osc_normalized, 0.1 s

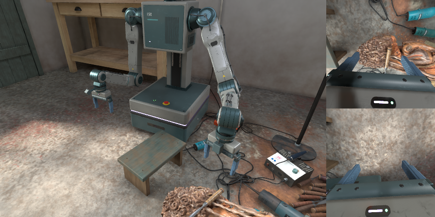R 469 -240 293, 0 0 -100, 0 -100 0, 110. L 622 504 320, 4 -2 -100, 34 94 0, 110. Camera 1215 580 895, -76 -41 -50, -47 88 -1

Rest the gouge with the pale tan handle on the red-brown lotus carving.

done
